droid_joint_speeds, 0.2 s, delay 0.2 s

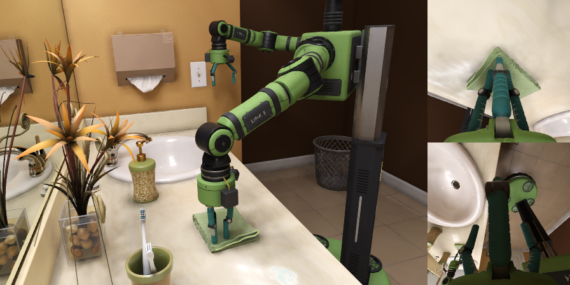R joints 96 3 -78 71 -89 103 -111, 496 42 1054, 0 0 -100, 0 -100 0, 102. L joints 100 104 -128 48 108 -68 61, 130 750 831, 0 0 -100, 86 51 0, 23. Torso joints 726. Camera -198 1319 1272, 48 -82 -32, -87 -49 -4

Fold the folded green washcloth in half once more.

[0.00, -0.01, 0.00, -0.01, 0.00, 0.00, 0.00, 0.00, 0.00, -0.01, -0.02, 0.00, 0.02, 0.02, 0.07, 0.87, -0.001]
